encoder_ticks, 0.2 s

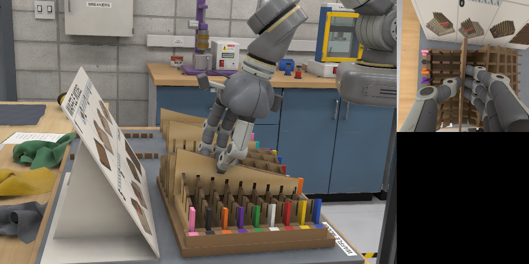R joints -32 49 44 97 -79 63 154, 399 517 141, 29 2 -96, 39 -91 10, 0, tips 0 -12 174, 30 10 178, 0 10 178, -30 10 178. Torso joints 864. Base. Camera 275 1353 428, 19 -94 -27, -98 -21 5
1687,2602,2546,3149,1146,2763,3803,0,0,-12,174,30,10,178,0,10,178,-30,10,178,864,0,0,2048

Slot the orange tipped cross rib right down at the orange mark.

1685,2616,2540,3142,1143,2759,3803,0,0,13,161,30,-5,171,0,-4,172,-30,-5,171,863,0,0,2048
